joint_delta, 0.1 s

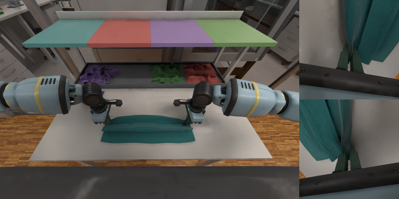R joints 101 45 -98 110 78 -78 -24, 437 -203 818, -5 0 -100, 100 0 -5, 7. L joints 113 45 -113 110 83 -69 -24, 437 218 817, -5 0 -100, -100 0 5, 7. Torso joints 430. Base. Head 0 52. Camera 175 0 1333, 62 0 -78, 0 -100 0

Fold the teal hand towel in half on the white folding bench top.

R494503494507489503507497 L496505496511489504509496 T499 B500500500 E500500
